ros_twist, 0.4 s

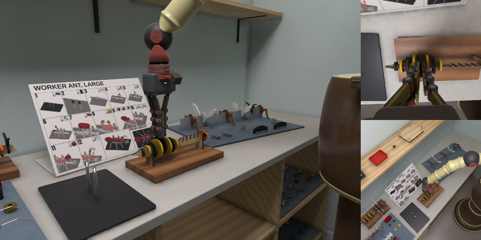R 316 616 123, 0 -1 -100, 36 -93 1, 5. Base. Camera -431 849 338, 90 -36 -23, -37 -93 0

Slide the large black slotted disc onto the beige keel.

twist: {linear: {x: -0.001, y: -0.001, z: -0.006}, angular: {x: 0.00, y: 0.00, z: 0.00}}
gripper: {position: 0.019}
cmd_vel: {linear: {x: 0.000, y: 0.000}, angular: {z: 0.000}}
